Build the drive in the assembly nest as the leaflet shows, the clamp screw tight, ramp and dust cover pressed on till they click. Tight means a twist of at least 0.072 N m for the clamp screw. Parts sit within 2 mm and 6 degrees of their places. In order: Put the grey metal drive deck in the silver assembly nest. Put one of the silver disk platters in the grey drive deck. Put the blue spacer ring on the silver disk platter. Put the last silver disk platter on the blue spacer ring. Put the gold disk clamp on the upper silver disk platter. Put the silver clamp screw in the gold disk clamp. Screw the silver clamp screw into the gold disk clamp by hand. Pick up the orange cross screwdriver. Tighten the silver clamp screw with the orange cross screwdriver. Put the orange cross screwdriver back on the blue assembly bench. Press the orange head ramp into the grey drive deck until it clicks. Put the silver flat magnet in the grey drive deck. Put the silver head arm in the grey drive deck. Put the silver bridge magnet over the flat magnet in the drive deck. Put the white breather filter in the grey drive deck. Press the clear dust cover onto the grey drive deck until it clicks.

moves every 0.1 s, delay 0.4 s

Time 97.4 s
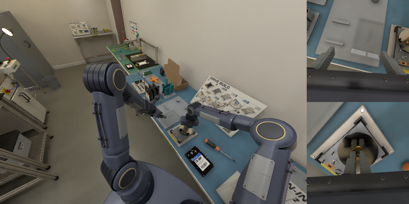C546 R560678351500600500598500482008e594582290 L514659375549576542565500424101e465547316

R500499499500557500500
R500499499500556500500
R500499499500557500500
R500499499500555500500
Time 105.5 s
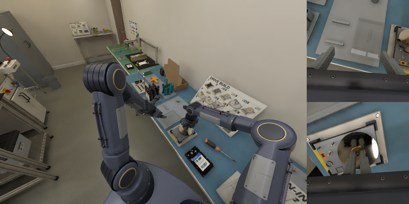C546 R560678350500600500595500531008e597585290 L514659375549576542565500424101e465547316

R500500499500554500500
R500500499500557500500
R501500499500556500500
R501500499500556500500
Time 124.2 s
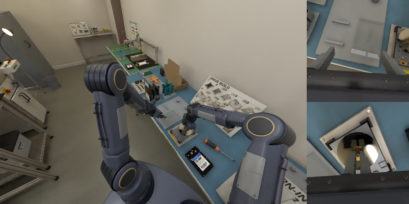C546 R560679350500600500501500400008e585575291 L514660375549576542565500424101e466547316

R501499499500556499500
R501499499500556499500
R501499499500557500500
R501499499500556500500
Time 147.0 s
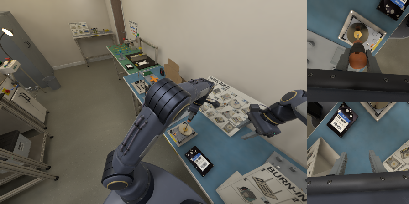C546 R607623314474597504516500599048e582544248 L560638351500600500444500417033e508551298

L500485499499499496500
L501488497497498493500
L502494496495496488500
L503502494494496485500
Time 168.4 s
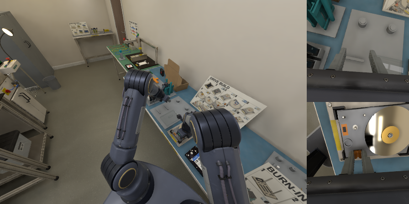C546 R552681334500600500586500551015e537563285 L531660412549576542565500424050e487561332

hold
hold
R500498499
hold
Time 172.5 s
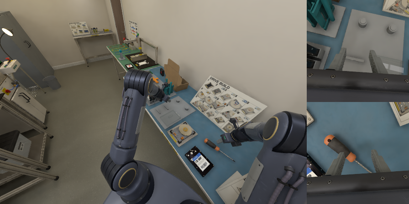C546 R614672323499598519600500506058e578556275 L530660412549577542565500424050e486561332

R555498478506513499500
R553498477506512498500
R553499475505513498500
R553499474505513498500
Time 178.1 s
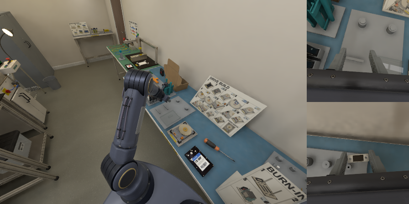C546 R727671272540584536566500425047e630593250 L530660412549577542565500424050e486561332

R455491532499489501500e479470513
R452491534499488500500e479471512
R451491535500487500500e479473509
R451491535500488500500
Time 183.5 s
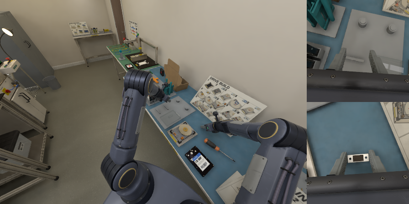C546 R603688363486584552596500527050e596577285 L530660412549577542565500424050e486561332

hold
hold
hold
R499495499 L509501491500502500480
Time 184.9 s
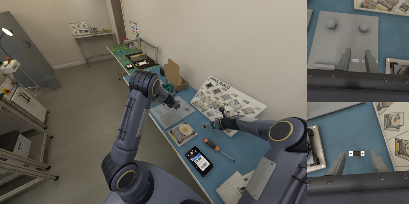C546 R606672358482585550593499536047e592567279 L552663393554577534553500415030e492560329

R526500465497480498500 L540506465500508500500
R526500465498480498500 L540506465500508499500
R527500464498480498500 L539508465500508499500
R527499463497480498500 L537510467500508500500
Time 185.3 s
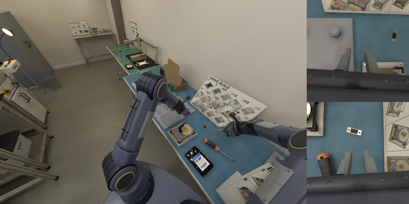C546 R617671344472587541580497560026e599567272 L569667379558577528543500410030e498562327

R526500464497481498500 L532514471500507500500
R527500465498481498500 L521517481500505500500
R528500464498480497500 L509519491
R527499465498480497500 L501511498
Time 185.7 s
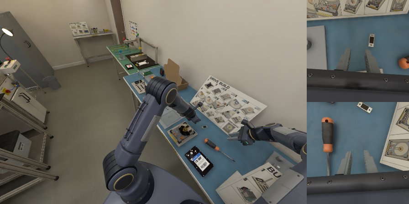C546 R629671329465589529559497580026e606569268 L586670365561577521532500405030e507565324

R526499465498480497500 L498504499
R527499465499480497500
R528500464500481497500
R528500465500481497500
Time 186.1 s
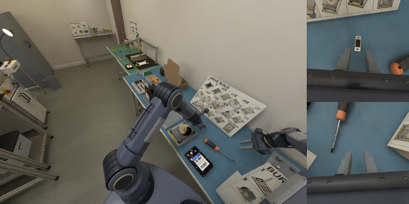C546 R640671315461591516535498594026e612573265 L594677359561577517527500404030e513571325

R528500465500480497500
R528499465500480497500
R528499465501480497500
R528499465501480497500
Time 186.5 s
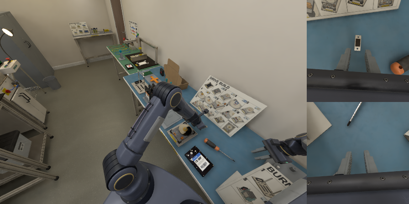C546 R652671300462592505508498600026e616576261 L594677358562577517527500404030e512572327

R528499466501481497500
R528499465500480496500
R529499465500480496500
R529499466501480497500
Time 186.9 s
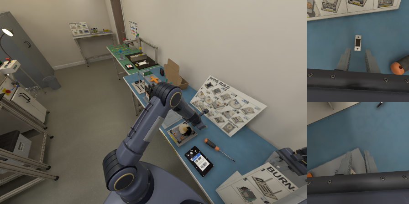C546 R664672286466594495479497598026e621580257 L594677358562577517527500404030e512572327

R528499466501481497500
R528499467501481497500
R526500469500482497500
R520503475500485497500
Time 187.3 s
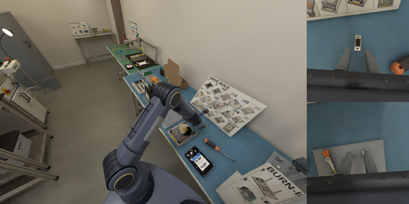C546 R676672272473595487452498588026e625584253 L594677358562577517527500404030e512572327

R513506483500490498500
R505505493
R501502497500499499500
hold
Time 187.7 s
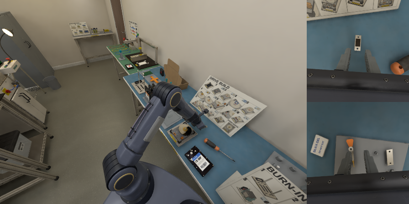C546 R687672260479596483433499574026e628588248 L593677359562577517527500404030e512572327

hold
hold
hold
R498499500 L498500500
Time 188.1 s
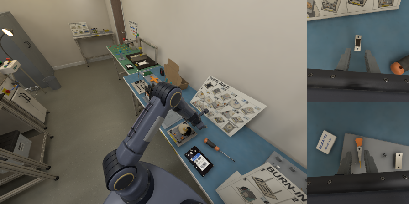C546 R690674256482597481427500568026e629590247 L593678359562577517527500404030e512572327

R497499501 L497500500
hold
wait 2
L508505501
L516511504
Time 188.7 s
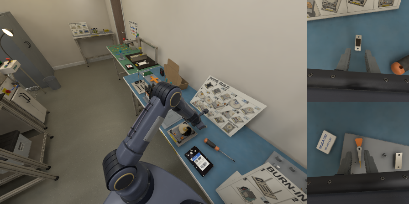C546 R690674256483597481427500568026e629590247 L593678359561577517527500404030e512572327

L517517504500501499500
L512518503
L505517503
L501512500
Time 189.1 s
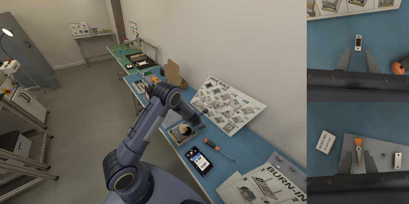C546 R690674256483597481427500568026e629590247 L594678359562577517527500404030e513573327

L498507499
L498501500
hold
L498501500500500500478
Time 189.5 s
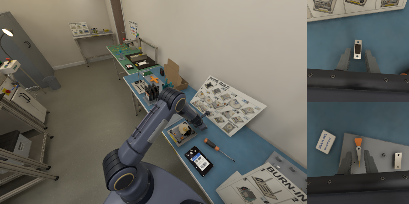C546 R690674256483597481427500568026e629589247 L600686360562577516526500403030e518580328

hold
hold
hold
hold
hold
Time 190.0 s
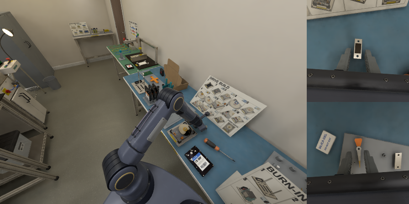C546 R690674256483597481427500568026e629590247 L600687360562576517526500403030e517582331

L499499498
L499491498
L499479499
L499467500
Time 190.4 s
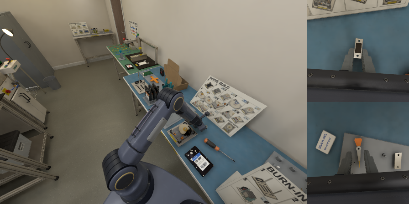C546 R690674256483597481427500568026e629590247 L600687361562576517526500403017e517582331

L498464499
L498470499
L499478500
L499489500
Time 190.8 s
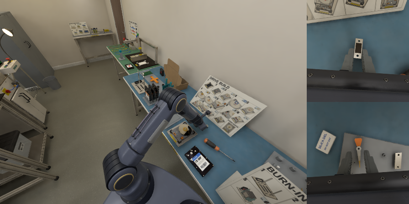C546 R690674256483597481427500568026e629590247 L600682360562576517526500403017e518579327

hold
hold
hold
L485499497500498500500
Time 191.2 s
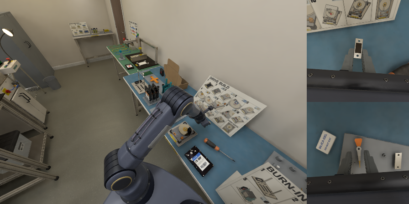C546 R690674256483597481427500568026e629590247 L600671360562577517526500403017e520571317

L473499495500496500500
L465499494500495500500
L466501494500496500500
L466501493500496500500
L459501492499495500500
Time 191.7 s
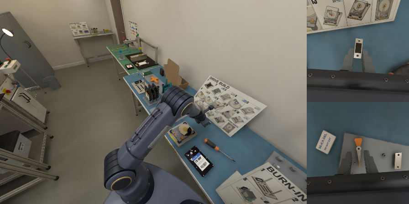C546 R690674256483597481427500568026e629590247 L599671360562577517527500404017e519569317

L452499491499494500500
L447498489500493499500
L446498489500492499500
L445499489500492500500
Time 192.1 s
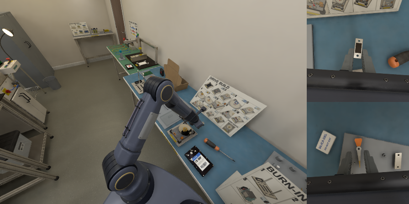C546 R690674256482597481427500568026e629590247 L585671358560577522533500406017e500567331

L445500490500493500500
L447501490500493500500
L449502491500493500500
L462508492500495500500
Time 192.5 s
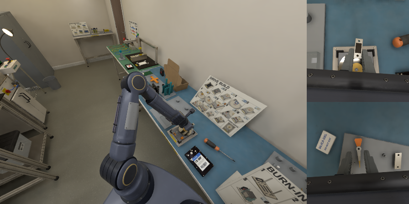C546 R690674256482597481427500568026e629590247 L565671354559576527542500409017e476570343

L478515495500497500500
L491514498
L497506499
hold
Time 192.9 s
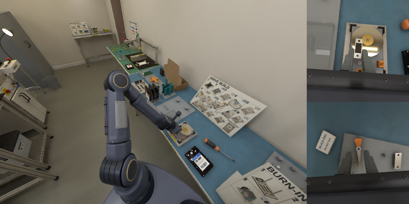C546 R690674256482597481427500568026e630590247 L544671350555576533552500414017e459569342

hold
L499500500
L499502501
hold
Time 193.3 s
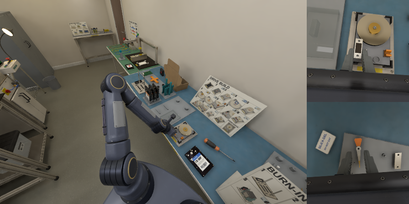C546 R690674256483597481427500568026e630590247 L538675349554576535554500416017e455574345

L499502500
L499503499
L499504499
L499503500
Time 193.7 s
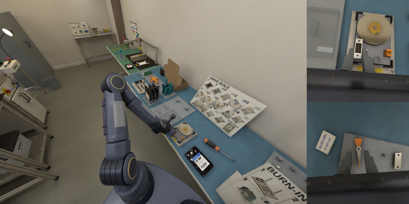C546 R690674256483597481427500568026e630590247 L538676349554576535554500416017e455574346

hold
hold
hold
L498502500
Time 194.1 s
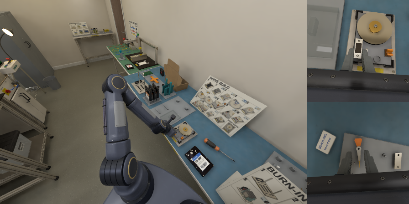C546 R690674256483597481427500568026e630590247 L538677349554576535554500416017e455576347

L498504500
L499506500
L499506500
L499506500
L498505500
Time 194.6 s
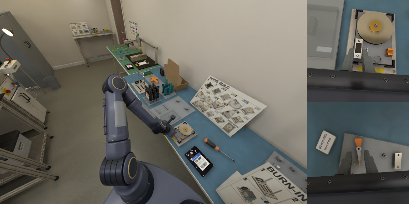C546 R690674256483597481427500568026e630590247 L538678349555576535554500416017e455577347

L498503500
hold
L498502500499500501500
hold
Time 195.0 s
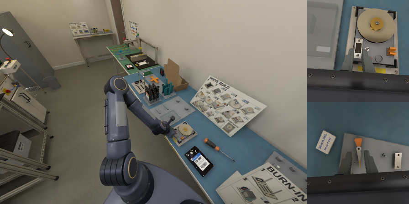C546 R690674256483597481427500568026e630590247 L538681349555576535554500416017e455580349

hold
L498502500500500500514
L498502500500500500507
hold
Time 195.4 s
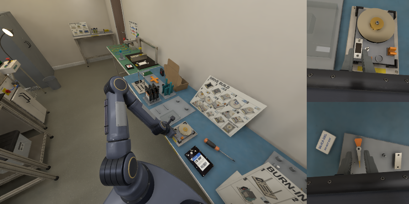C546 R690674256483597481427500568026e630590247 L538681350555576534553500415017e455580350

hold
hold
hold
hold
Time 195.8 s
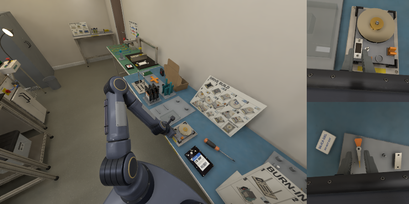C546 R690674256483597481427500568026e630590247 L538681350555576534553500415017e455580350

hold
R495506496500501500500 L498497501
R491513494 L498491501
R491518493500502500500 L498479502
R494517495 L498471506500499500500
R497515497 L496472523500498500500
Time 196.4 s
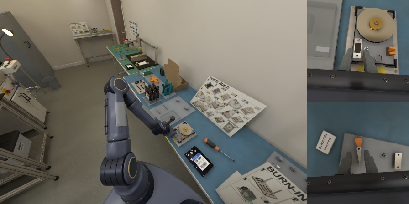C546 R690674257483597481427500568026e630590247 L538681349555576534553500415023e455580350

R498511500500500500474 L494480541500497500500
R498506501 L492485553500497500500
L492488556500497500500
L491489556500496500500
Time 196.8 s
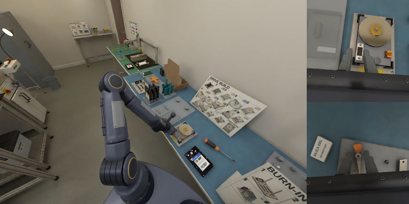C546 R688681254482597482428500570026e630590246 L538672352554576535554500416024e454572344

L491490556500496500500
L492489555500496500500
L492489556500496500500
L492489554501496500500e537500499
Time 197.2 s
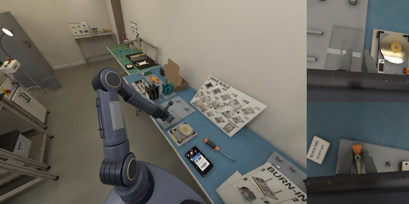C546 R688684254482597482428500570017e631592247 L535667373552577537558500418024e454563337

R499499499 L490490551501496500500e527507505
L491492542e520509507
R499498499 L494494530500498500500e516508506
R499490499 L496497515e508505504
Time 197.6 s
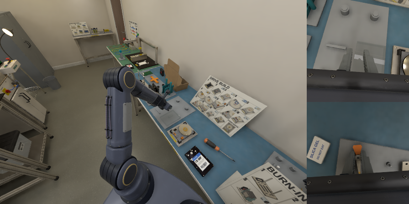C546 R687684254482597482428500570013e630592247 L533662396551577539562499422024e468558333

R499480500 Le503503502
R498472500 L498500500
R498470500
R499474499
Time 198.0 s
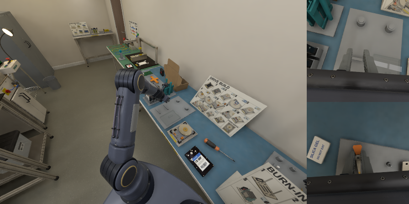C546 R688684254482597482428500570013e630592246 L530660411549577541565499424024e477561334

R499480499
R499489499
hold
hold
